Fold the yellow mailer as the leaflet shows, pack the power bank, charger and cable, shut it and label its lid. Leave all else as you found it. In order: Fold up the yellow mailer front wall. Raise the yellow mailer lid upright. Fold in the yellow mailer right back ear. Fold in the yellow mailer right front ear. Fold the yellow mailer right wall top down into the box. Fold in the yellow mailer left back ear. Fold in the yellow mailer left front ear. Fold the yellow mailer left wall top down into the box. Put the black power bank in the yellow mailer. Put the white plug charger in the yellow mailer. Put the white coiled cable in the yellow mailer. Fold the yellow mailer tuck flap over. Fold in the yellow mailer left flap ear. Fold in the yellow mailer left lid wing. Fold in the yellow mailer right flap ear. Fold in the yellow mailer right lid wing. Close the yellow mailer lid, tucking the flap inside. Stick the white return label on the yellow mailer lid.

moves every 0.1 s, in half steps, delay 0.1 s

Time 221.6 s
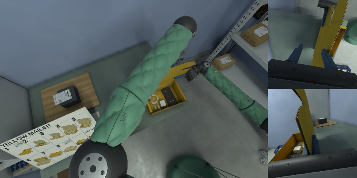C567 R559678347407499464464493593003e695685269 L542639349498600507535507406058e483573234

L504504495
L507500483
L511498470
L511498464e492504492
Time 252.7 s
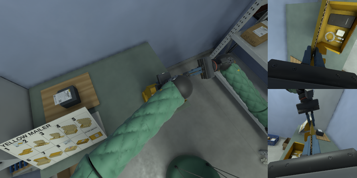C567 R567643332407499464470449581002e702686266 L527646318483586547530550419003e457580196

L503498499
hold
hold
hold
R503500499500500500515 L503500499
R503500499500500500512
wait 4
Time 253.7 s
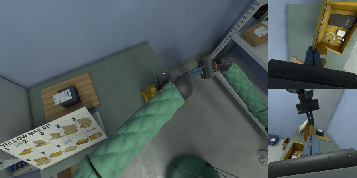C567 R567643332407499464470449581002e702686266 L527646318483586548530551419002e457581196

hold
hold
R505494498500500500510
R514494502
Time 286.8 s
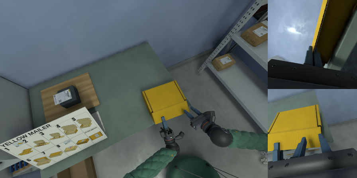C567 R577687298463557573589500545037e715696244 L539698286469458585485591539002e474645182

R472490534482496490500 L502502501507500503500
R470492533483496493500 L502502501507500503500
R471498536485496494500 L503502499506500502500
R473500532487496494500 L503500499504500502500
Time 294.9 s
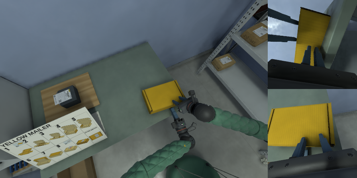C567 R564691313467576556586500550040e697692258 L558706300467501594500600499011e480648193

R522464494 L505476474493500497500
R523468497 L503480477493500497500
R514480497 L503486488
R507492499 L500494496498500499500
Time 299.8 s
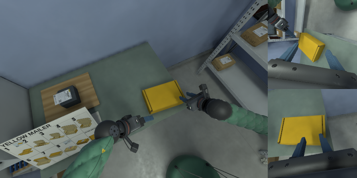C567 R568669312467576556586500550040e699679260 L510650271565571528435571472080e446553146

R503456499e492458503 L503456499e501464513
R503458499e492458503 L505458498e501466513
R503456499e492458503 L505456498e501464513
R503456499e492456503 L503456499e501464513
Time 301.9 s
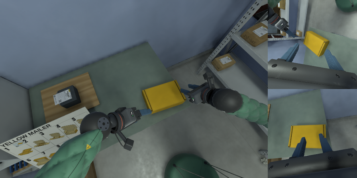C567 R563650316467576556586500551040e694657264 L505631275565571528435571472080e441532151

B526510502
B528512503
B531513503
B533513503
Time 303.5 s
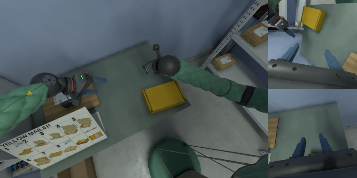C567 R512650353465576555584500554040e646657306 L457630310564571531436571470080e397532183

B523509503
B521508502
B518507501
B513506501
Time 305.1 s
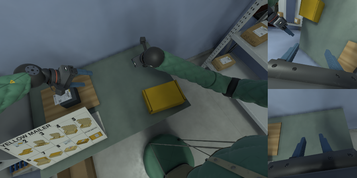C567 R499650363464576555584500555040e633658317 L439632319563571531437571469080e385535189

L439514497
L438518494
L437512496
L437514496
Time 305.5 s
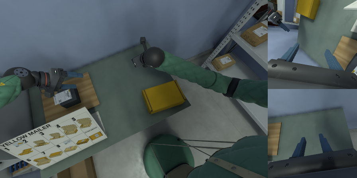C567 R499650363464576555584500555040e633657317 L426635318564571531437571469080e385538187

L437514496
L438514494
L439514492
L440514495
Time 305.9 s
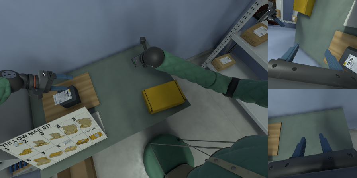C567 R499650363464576555584500555040e633657317 L411639317564571531437571469080e385541187

L439516497
L442520496e500514531
L442522496
L445524497
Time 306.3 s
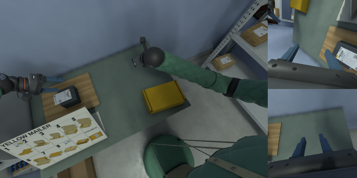C567 R499650363464576555584500555040e634657317 L398644316564570531437571469080e385543189

L448528497
L449534495
L450538493
L455542491
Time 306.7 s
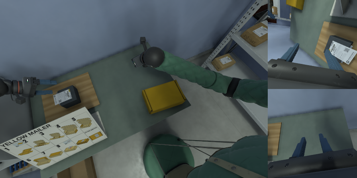C567 R499650363464576555584500555040e634657317 L385650315564570531437571469080e386547193

L460542491e504530546
L462544492
L461546494
L462546495
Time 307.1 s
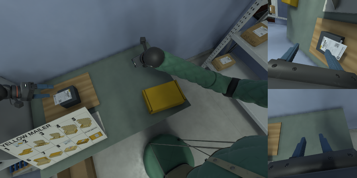C567 R499650363464576555584500555040e633658317 L376660314564570531437571469080e386552198

L465542494
L474534494
L485522495
L496508496
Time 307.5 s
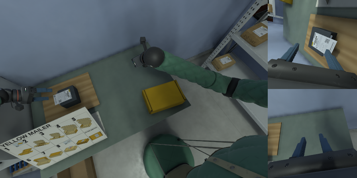C567 R499650363464576555584500555040e633658317 L368670313564570531437571469080e387559204

L501498498
hold
hold
hold
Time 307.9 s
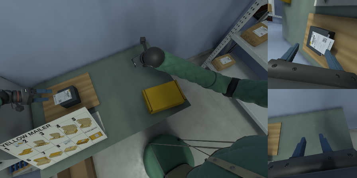C567 R499650363464576555584500555040e634658317 L367672312564571531437571469080e387560205

hold
hold
L503494499
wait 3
L499508497
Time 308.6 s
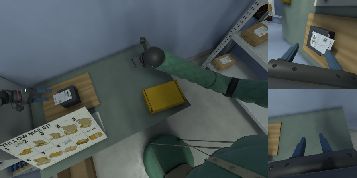C567 R499650363464576555584500555040e633658317 L366672312564571531437571469080e387560205

L496522498
L495534497
L494540495e514540547
L496542496
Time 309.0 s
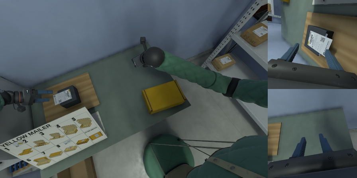C567 R499650363464576555584500555040e633658317 L365676312564571531437571469080e388563207

L501540498500500500496
L503538499
L504534500500500500480
L504526500
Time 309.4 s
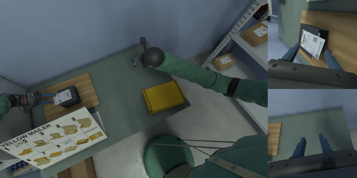C567 R499650363464576555584500555040e634657316 L364686312564570531437571469076e390569212

L505520498499500502480
L504510497
L504504497
hold
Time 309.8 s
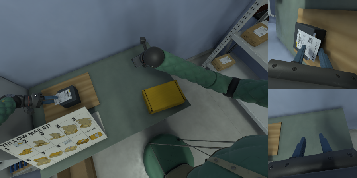C567 R499650363464576555584500555040e634657316 L365691312564571531437571469040e391573215

hold
L503494499500500500486
hold
hold
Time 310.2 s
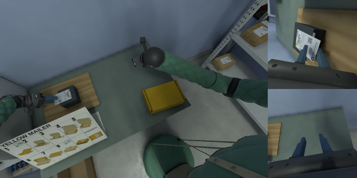C567 R499650363464576555584500555040e634657316 L365692312564571531437571469026e392573215

L503496499502500501489
hold
hold
hold
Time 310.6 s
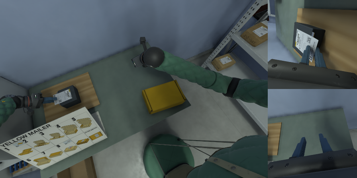C567 R499650363464576555584500555040e634657317 L364692312564571531436571469015e392573215

L510490503500500500496
L512486504500500500492
L515486505
L515490505
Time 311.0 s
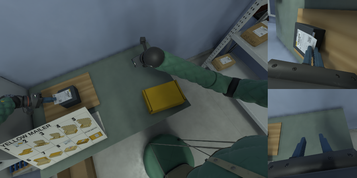C567 R499650363464576555584500555040e634657317 L364690312563571531436571469006e391572214

L512494504500498500495
hold
hold
hold
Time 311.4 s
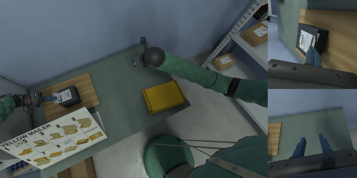C567 R499650363464576555584500555040e634657317 L366689313564570531437571469000e391572214

hold
hold
hold
L503498499
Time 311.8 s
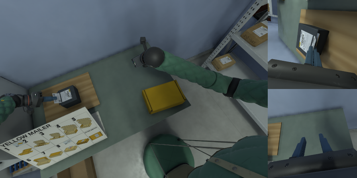C567 R499650363464576555584500555040e633657317 L366689313564570532437572470000e391572214

L507492499
L511480501
L513468504499500502500
L513460504e498486513
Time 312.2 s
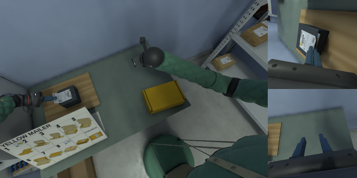C567 R499650363464576555584500555040e633657317 L367688313564570531437571469000e390570212

L516460504
L515458505
L515462505
L515462505
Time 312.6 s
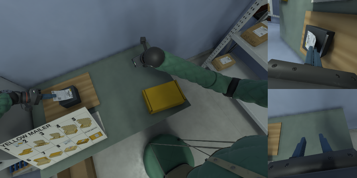C567 R499650363464576555584500555040e634657317 L370680315563571531436571469000e389564209

L517462506
L514462507
L515462505
L513464504
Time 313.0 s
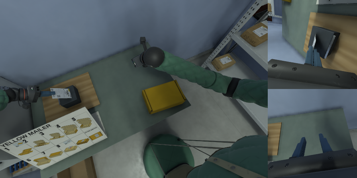C567 R499650363464576555584500555040e634657317 L372673316563571531436571469000e388560206

L512470504
L510482503
Le503504526
L503496499
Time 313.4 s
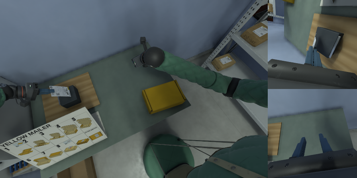C567 R499650363464576555584500555040e634657317 L374668317563571531436571469000e387557204

hold
L505494498
L513486500
L522476504501500498500
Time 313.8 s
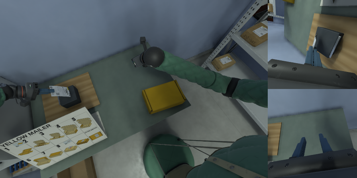C567 R499650363464576555584500555040e633658317 L374668317564571531437571469000e387556205

L533466510
L543460512
L551456514501500498500
L553452515
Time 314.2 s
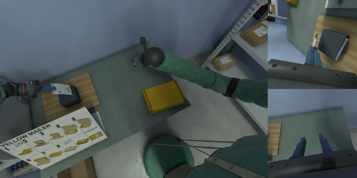C567 R499650363464576555584500555040e633658317 L380662319564570531437571469000e386553202

L554454513501500498500
L556454512501500498500e500484509
L557458511
L559462511501498498500
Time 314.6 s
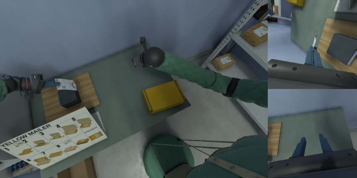C567 R499650363464576555584500555040e633657317 L391653323565569532438572470000e386548199

L563470513502496496500
L565474512504492497500
L568480511503490499500
L567486509503490499500e500496509
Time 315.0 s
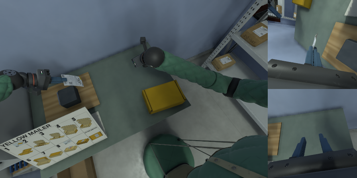C567 R499650363464576555584500555040e634657317 L404647326565567535440574469000e386545196

L571488511504490497500
L571490510504490497500
L571492511503490499500
L573492510503490499500
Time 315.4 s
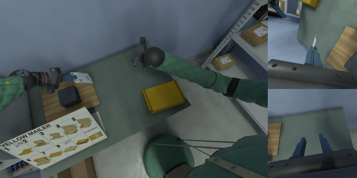C567 R499650363464576555584500555040e633657317 L418645328563566541444575466000e385544195

L574492508503490499500
Re488498505 L574492508504490500500e500496522
L573490510504490500500
L572488509503490499500
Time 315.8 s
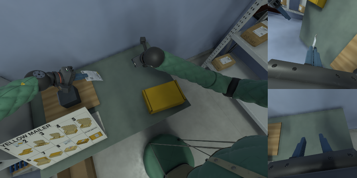C567 R499650363464576555584500555040e633657317 L434644331560565548447576463000e385542196

L567490509503490499500
L564492507503492499500
L549492504503494499500
L538492503503494499500
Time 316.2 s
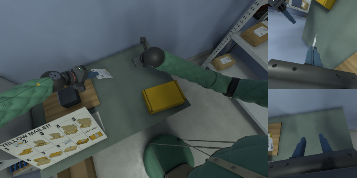C567 R499650363464576555584500555040e633657317 L447643333557563553450577461000e386540201

L521496502
hold
hold
hold
